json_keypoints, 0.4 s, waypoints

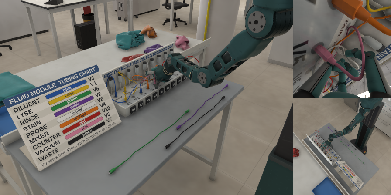R 704 -150 967, 92 -5 -40, 40 1 92, 27, tips 0 30 105, 15 9 147, -15 9 147. Base. Camera -168 782 1625, 59 -60 -54, -72 -69 0
{"arm": {"points": [594.5, -143.2, 1015.3, 694.9, -149.9, 945.9, 713.6, -149.4, 988.7], "thumb": [0.0, 29.6, 104.8], "index": [15.5, 8.9, 147.1], "middle": [-15.1, 8.7, 147.3]}, "base": [0.0, 0.0, 0.000]}

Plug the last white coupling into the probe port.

{"arm": {"points": [594.3, -143.0, 1013.8, 694.5, -149.6, 943.9, 713.6, -149.1, 987.3], "thumb": [0.0, 29.6, 106.8], "index": [15.6, 8.8, 152.5], "middle": [-16.0, 9.4, 152.8]}}
